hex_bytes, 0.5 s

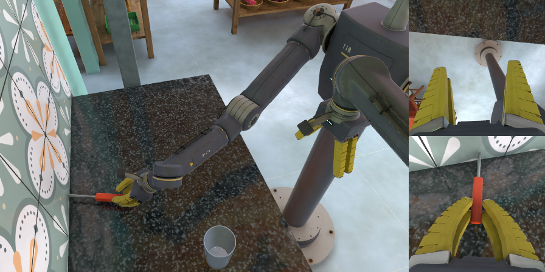R -278 861 500, -75 66 6, 9 0 100, 19. L 308 570 459, 0 100 0, -47 0 88, 110. Camera 904, 1 74 67, 100 -1 0

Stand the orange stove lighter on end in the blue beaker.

9E37A03698725218C3FDC8007FF8008008007FF002
